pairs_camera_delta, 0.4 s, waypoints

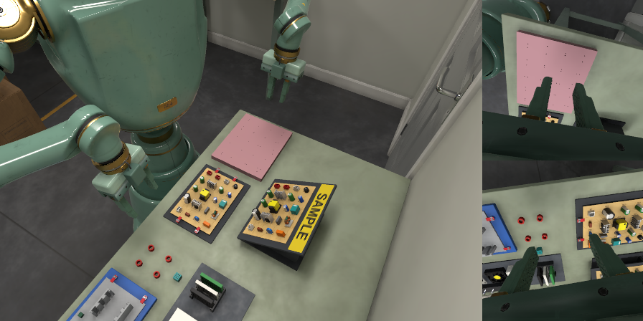R -223 85 730, 20 66 72, 40 -73 56, 70. L 105 -192 961, -12 72 69, 86 42 -29, 30. Base. Camera 1585, 1 -62 -79

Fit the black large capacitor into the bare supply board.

R: position x=-1 y=+1 z=-3 rotation rx=+0.0 ry=-0.3 rz=+0.5 | L: position x=+0 y=+0 z=+0 | base forward=+0 left=+0 turn_left=+0.0
